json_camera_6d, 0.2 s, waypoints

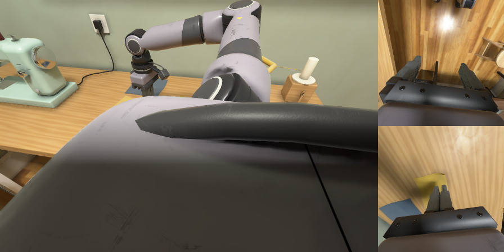R -152 -99 635, -1 71 70, -37 65 -66, 7. L -397 141 150, 0 71 70, -17 69 -70, 94. Camera 478, 0 -71 -70
{"right": {"position": [-0.152, -0.099, 0.635], "rotation": [0.928, 0.270, -0.255, -0.371, 0.650, -0.663], "gripper": 0.007}, "left": {"position": [-0.397, 0.141, 0.150], "rotation": [0.985, 0.119, -0.121, -0.170, 0.692, -0.701], "gripper": 0.094}}

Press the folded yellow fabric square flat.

{"right": {"position": [-0.156, -0.108, 0.610], "rotation": [0.928, 0.270, -0.256, -0.372, 0.650, -0.663], "gripper": 0.047}, "left": {"position": [-0.397, 0.141, 0.150], "rotation": [0.986, 0.119, -0.121, -0.169, 0.692, -0.701], "gripper": 0.094}}
